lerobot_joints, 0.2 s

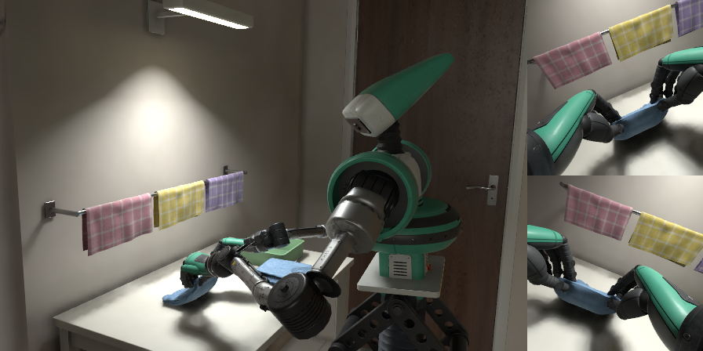R joints 40 29 -66 109 -15 -60 88, 524 26 911, 45 33 -83, 89 -8 45, 1, tips 16 38 124, 22 54 126, 3 55 126, -13 47 122, -28 49 109. L joints 23 53 -42 115 10 -32 65, 527 128 910, 38 -39 -84, -89 8 -45, 2, tips 17 -36 125, 20 -55 127, 5 -52 127, -13 -47 122, -28 -49 109. Torso joints 294. Base. Camera -149 1234 1414, 39 -91 -15, -92 -40 1
{"right_j1.pos": 39.8, "right_j2.pos": 28.7, "right_j3.pos": -66.0, "right_j4.pos": 109.1, "right_j5.pos": -14.6, "right_j6.pos": -60.4, "right_j7.pos": 88.0, "right_grip.pos": 1, "right_thumb_x.pos": 15.6, "right_thumb_y.pos": 38.1, "right_thumb_z.pos": 124.1, "right_index_x.pos": 22.2, "right_index_y.pos": 53.9, "right_index_z.pos": 126.4, "right_middle_x.pos": 2.6, "right_middle_y.pos": 54.7, "right_middle_z.pos": 125.8, "right_ring_x.pos": -12.8, "right_ring_y.pos": 47.3, "right_ring_z.pos": 121.6, "right_little_x.pos": -27.9, "right_little_y.pos": 49.0, "right_little_z.pos": 109.1, "left_j1.pos": 23.0, "left_j2.pos": 52.8, "left_j3.pos": -42.1, "left_j4.pos": 115.2, "left_j5.pos": 10.5, "left_j6.pos": -31.6, "left_j7.pos": 64.9, "left_grip.pos": 2, "left_thumb_x.pos": 16.6, "left_thumb_y.pos": -36.4, "left_thumb_z.pos": 125.3, "left_index_x.pos": 20.0, "left_index_y.pos": -54.9, "left_index_z.pos": 126.7, "left_middle_x.pos": 4.7, "left_middle_y.pos": -52.0, "left_middle_z.pos": 126.8, "left_ring_x.pos": -12.5, "left_ring_y.pos": -47.2, "left_ring_z.pos": 121.6, "left_little_x.pos": -28.0, "left_little_y.pos": -49.2, "left_little_z.pos": 109.4, "t1.pos": 294.0, "forward.pos": 0.0, "left.pos": 0.0, "turn_left.pos": 0.0}

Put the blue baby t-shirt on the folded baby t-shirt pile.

{"right_j1.pos": 40.3, "right_j2.pos": 28.7, "right_j3.pos": -65.5, "right_j4.pos": 109.4, "right_j5.pos": -13.2, "right_j6.pos": -60.7, "right_j7.pos": 87.2, "right_grip.pos": 0, "right_thumb_x.pos": 20.4, "right_thumb_y.pos": 76.0, "right_thumb_z.pos": 103.1, "right_index_x.pos": 18.4, "right_index_y.pos": 29.2, "right_index_z.pos": 114.2, "right_middle_x.pos": 4.6, "right_middle_y.pos": 42.1, "right_middle_z.pos": 119.2, "right_ring_x.pos": -12.7, "right_ring_y.pos": 47.0, "right_ring_z.pos": 121.4, "right_little_x.pos": -27.8, "right_little_y.pos": 49.0, "right_little_z.pos": 109.1, "left_j1.pos": 24.5, "left_j2.pos": 53.2, "left_j3.pos": -42.7, "left_j4.pos": 115.2, "left_j5.pos": 12.6, "left_j6.pos": -32.3, "left_j7.pos": 64.2, "left_grip.pos": 0, "left_thumb_x.pos": 17.3, "left_thumb_y.pos": -59.4, "left_thumb_z.pos": 116.3, "left_index_x.pos": 19.5, "left_index_y.pos": -40.0, "left_index_z.pos": 121.0, "left_middle_x.pos": 4.7, "left_middle_y.pos": -44.1, "left_middle_z.pos": 122.9, "left_ring_x.pos": -13.0, "left_ring_y.pos": -47.1, "left_ring_z.pos": 121.7, "left_little_x.pos": -27.9, "left_little_y.pos": -49.9, "left_little_z.pos": 109.4, "t1.pos": 294.1, "forward.pos": 0.1, "left.pos": 0.1, "turn_left.pos": 0.0}
